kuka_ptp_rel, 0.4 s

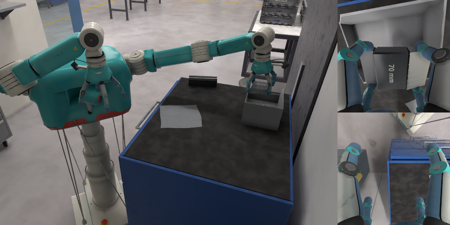R joints 115 19 -55 63 104 -115 -15, 418 26 219, 0 0 -100, 0 100 0, 126, tips 0 -73 123, 72 0 123, 0 72 123, -72 0 123. L joints 86 78 -51 38 -109 109 -31, 474 677 144, 7 14 -99, 99 -14 5, 96, tips 0 52 123, 51 0 123, 0 -58 124, -56 0 123. Torso joints 432. Camera 1213 -86 673, -76 34 -55, 41 91 0

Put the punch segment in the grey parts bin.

R: PTP_REL {A1 -0.02, A2 0.01, A3 -0.01, A4 -0.04, A5 -0.02, A6 0.00, A7 -0.06}
L: PTP_REL {A1 1.74, A2 1.98, A3 -1.75, A4 -9.22, A5 -3.05, A6 -3.18, A7 -4.43}
L: GRIP(81.6)
